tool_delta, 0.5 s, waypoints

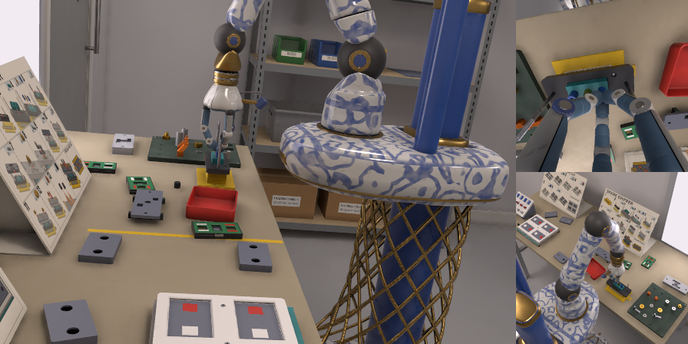R -55 343 1333, 0 100 0, -54 0 -84, 0, tips 0 -7 147, 7 4 147, -6 4 146. Base. Camera 426, 3 29 96, 99 -12 0

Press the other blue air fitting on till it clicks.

R502499510500501500504t500514492i483490489m516490490 B500500500
